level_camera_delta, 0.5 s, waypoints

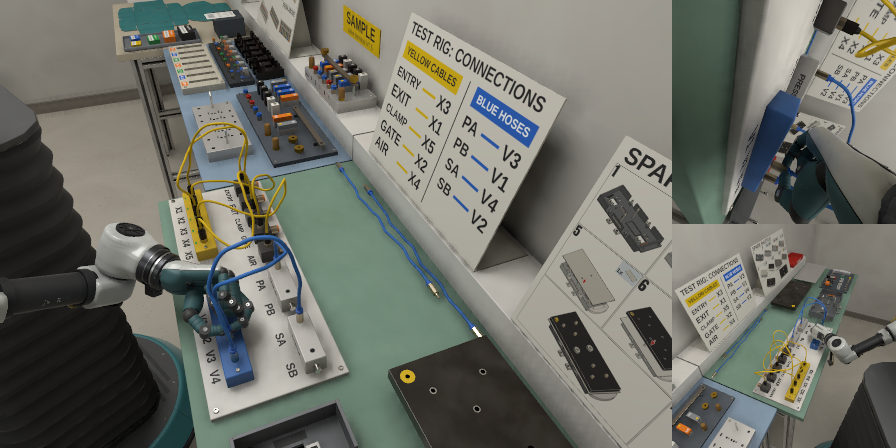R -158 570 427, 44 28 -85, 89 -1 45, 0, tips 16 37 105, 19 56 107, 7 45 63, -10 43 56, -22 41 51. Base. Camera 1480, 0 64 77, 100 0 0

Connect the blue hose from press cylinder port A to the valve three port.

R498510496500500500501t505522485i505478483m500500500r500499500l501500501 B500500500
